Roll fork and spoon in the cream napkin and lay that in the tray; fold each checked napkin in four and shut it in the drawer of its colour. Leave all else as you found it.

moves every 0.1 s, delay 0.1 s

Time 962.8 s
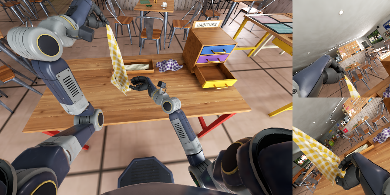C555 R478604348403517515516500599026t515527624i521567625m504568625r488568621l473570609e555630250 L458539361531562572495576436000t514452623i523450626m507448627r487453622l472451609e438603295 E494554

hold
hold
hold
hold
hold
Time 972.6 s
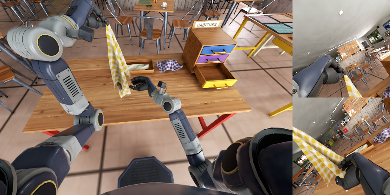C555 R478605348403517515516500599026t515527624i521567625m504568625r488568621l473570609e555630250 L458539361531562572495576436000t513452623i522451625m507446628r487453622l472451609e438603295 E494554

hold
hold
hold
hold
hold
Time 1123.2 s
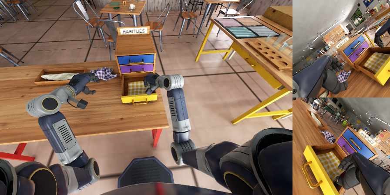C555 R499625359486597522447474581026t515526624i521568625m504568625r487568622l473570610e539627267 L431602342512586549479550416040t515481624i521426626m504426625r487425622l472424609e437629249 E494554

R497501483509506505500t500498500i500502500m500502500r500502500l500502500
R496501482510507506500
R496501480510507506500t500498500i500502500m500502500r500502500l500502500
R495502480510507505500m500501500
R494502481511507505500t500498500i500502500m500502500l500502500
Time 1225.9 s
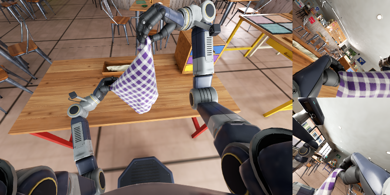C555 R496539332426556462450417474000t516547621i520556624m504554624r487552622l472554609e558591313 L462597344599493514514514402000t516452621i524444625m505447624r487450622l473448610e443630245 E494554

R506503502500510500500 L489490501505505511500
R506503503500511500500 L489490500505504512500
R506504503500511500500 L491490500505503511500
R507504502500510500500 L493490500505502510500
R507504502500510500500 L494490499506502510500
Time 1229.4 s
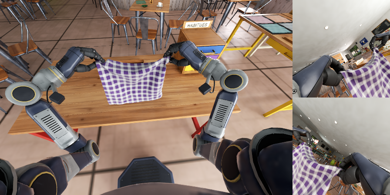C555 R519564347438557554460418541000t517547621i522557625m504553624r487552622l472554609e561624274 L450565340555557561470582451000t516450620i524443626m505447624r487450622l473448610e434624266 E494554

hold
hold
hold
hold
hold
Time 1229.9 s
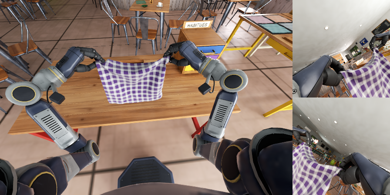C555 R518564347438557554460418541000t517547621i522557625m504553624r487551622l472553609e561624274 L450565340555557562470582451000t516450620i524443626m505447624r487450622l473448610e434624266 E494554

hold
hold
hold
B499500500
B491500500
B476500500
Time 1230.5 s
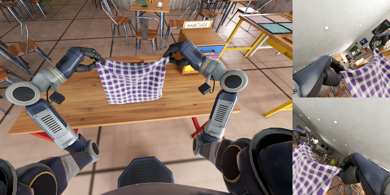C555 R518564347438557554460418541000t517547621i522557625m504553624r487551622l472553609e561624273 L450565340555557561470582451000t516450620i524443626m505447624r487450622l473448610e434623265 E494554

B461500500
B451500501
B448500501
B452500500
B463500500
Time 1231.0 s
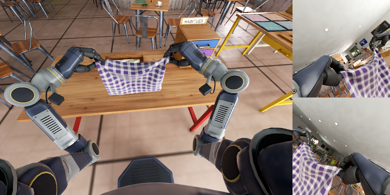C555 R519563347438557555460418541000t517547621i522557625m504553624r487551622l472553609e561624276 L450564340555556562470582452000t516450620i524443626m505447624r487450622l473448610e434624268 E494554

B479500500
hold
hold
hold
hold
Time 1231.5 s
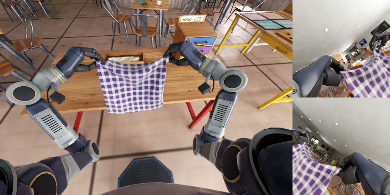C555 R518564347438557554460418541000t517548621i522557625m504553624r487551622l472553609e561624274 L450565340555557561470582451000t516450620i524443626m505447624r487450622l473448610e434623265 E494554

hold
hold
hold
hold
hold
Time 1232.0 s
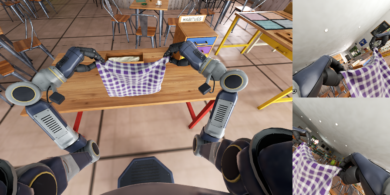C555 R519564347438557554460418541000t517548621i522557625m504553624r487551622l472553609e561624275 L450565340555557562470582451000t516450620i524443626m505447624r487450622l473448610e434624266 E494554

hold
hold
hold
hold
hold
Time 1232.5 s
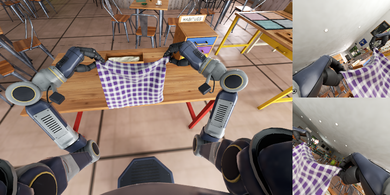C555 R518564347438557554460418541000t517548621i522557625m504553624r487551622l472553609e561624275 L450565340555557562470582451000t516450620i524443626m505447624r487450622l473448610e434624266 E494554

hold
hold
hold
hold
R501505498 L500505498
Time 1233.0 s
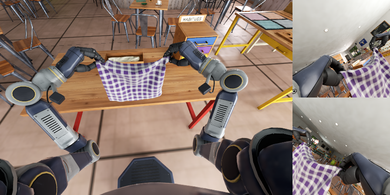C555 R518564347438557554460418541000t517548621i522557625m504553624r487551622l472553609e561624274 L450565340555557562470582451000t516450620i524443626m505447624r487450622l473448610e434624266 E494554

R501511498 L499511498500499501500
R501514498499501500500 L499515498
R502517498499501499500 L499517498500498501500
R502520498 L498519498500498501500
R503522498 L498521498500498502500
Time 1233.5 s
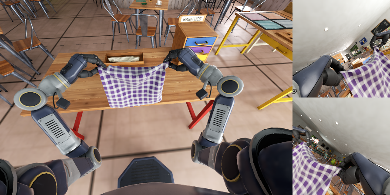C555 R519573347439558554460419542000t517548621i522557625m504553624r487551622l472553609e558627266 L450573340552558563470581450000t516450620i524443626m505447624r487450622l473448610e437627258 E494554

R503523498499501499500 L499523498499498502500
R503524499 L499524498
R503524499499501499500 L499523498500498501500
R502523498499501499500 L499523498500498502500
R502522498 L499522497499498502500
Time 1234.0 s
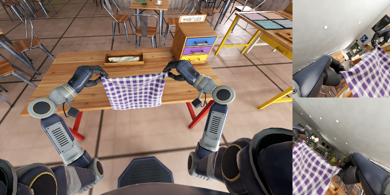C555 R521586346441560554459420544000t517548621i522557625m504553624r487551622l472553609e553630255 L449586339548560564469580449000t516450620i524443626m505447624r487450622l473448610e441629247 E494554

R502521498499501500500 L498520498
R502519498 L498518498500499501500
R501516499499500499500 L498515498500498501500
R501513499 L499512498
R501509498 L500510499500499501500
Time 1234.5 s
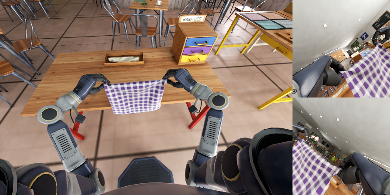C555 R521596346442561554459421545000t517548621i522557625m504553624r487551622l472553609e549630249 L448596339546561565470579447000t516450620i524443626m505447624r487450622l473448610e444630239 E494554

R501505498 L500505499
hold
hold
hold
hold
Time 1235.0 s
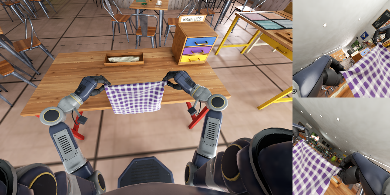C555 R522597346442561554459421545000t517548621i522557625m504553624r487551622l472553609e549630248 L448597339545561565470579447000t516450620i524443626m505447624r487450622l473448610e445630238 E494554

hold
R501499499
hold
R501499500500501500500
hold
hold
